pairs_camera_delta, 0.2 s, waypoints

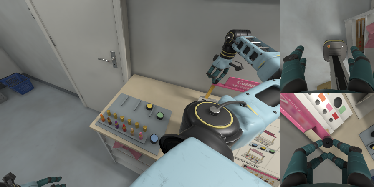R 423 -86 643, -1 71 70, -90 30 -31, 20, tips 18 -17 130, 19 19 131, -19 6 126, -19 -5 126. L -352 381 395, 0 71 70, 64 -54 55, 112, tips 19 66 131, 19 -66 131, -19 -66 131, -19 66 131. Base. Head -50 45. Camera 610, 0 -71 -70

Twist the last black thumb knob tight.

R: position x=+9 y=-2 z=+2 rotation rx=-0.2 ry=+22.0 rz=+21.3 grip=-15 thumb thumb_x=+0 thumb_y=+15 thumb_z=-6 index index_x=+0 index_y=-25 index_z=-12 middle middle_x=+0 middle_y=-10 middle_z=-5 ring ring_x=+0 ring_y=+11 ring_z=-6 | L: position x=-1 y=+0 z=+0 rotation rx=+0.1 ry=+0.0 rz=+0.0 | base forward=+0 left=+0 turn_left=+0.0
